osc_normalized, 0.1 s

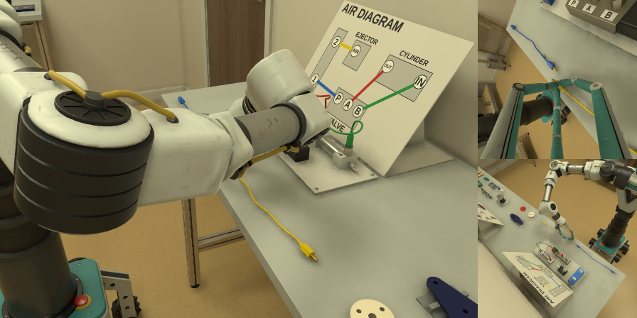R 444 -186 38, -5 64 -76, 6 -76 -65, 3, tips 0 -3 197, 10 4 198, -9 4 198. Base. Camera 162 -897 494, 35 78 -52, 91 -41 0

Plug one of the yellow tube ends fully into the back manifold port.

[0.000, 0.000, 0.000, 0.000, 0.000, 0.000, 1.00, 0.000, 0.008, -0.007, -0.013, -0.006, -0.006, 0.013, -0.007, -0.006, 0.000, 0.000, 0.000]
